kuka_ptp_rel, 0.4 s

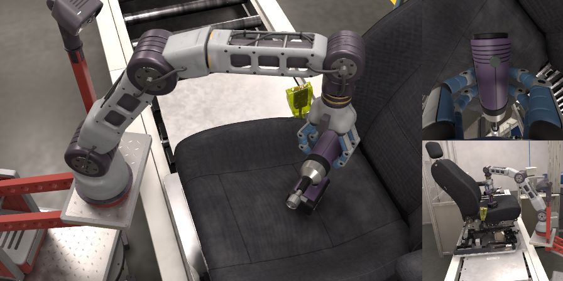R joints 4 25 57 -8 94 21, 883 -81 535, 5 -14 -99, 89 -44 11, 48, tips 18 -32 146, 18 32 147, -18 33 147, -18 -31 146. Torso joints 401. Base. Camera 714 -725 1390, -8 60 -80, 99 13 0

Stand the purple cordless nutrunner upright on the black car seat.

PTP_REL {A1 -0.01, A2 -0.31, A3 2.03, A4 0.01, A5 -1.71, A6 0.26}
GRIP(33.5)
